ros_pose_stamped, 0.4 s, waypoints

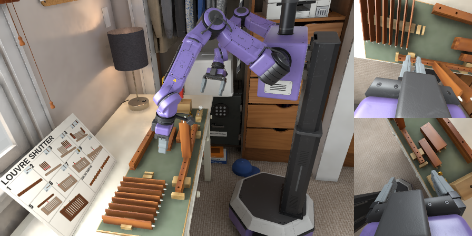R 371 78 201, 7 64 -77, 99 -12 -1, 94. L 399 582 192, 18 4 -98, 23 -97 0, 15. Base. Camera 5 1208 746, 40 -77 -50, -91 -41 -9
right_pose: {position: {x: 0.3713, y: 0.0782, z: 0.2013}, orientation: {x: -0.704, y: -0.623, z: -0.253, w: 0.228}}
right_gripper: {position: 0.0940}
left_pose: {position: {x: 0.3987, y: 0.5822, z: 0.1920}, orientation: {x: -0.989, y: -0.113, z: -0.090, w: 0.010}}
left_gripper: {position: 0.0147}
base: {forward: 0.0000, left: 0.0000, turn_left: 0.000}

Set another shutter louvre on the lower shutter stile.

right_pose: {position: {x: 0.3714, y: 0.0784, z: 0.2012}, orientation: {x: -0.704, y: -0.623, z: -0.253, w: 0.228}}
left_pose: {position: {x: 0.4070, y: 0.6122, z: 0.0680}, orientation: {x: -0.934, y: -0.107, z: -0.340, w: 0.040}}
base: {forward: 0.0000, left: 0.0000, turn_left: 0.001}
